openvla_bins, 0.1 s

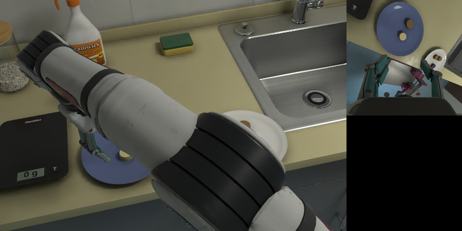R -112 39 801, 30 49 81, 66 -72 19, 80. Camera 739, -6 -71 -70

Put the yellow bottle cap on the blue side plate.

done
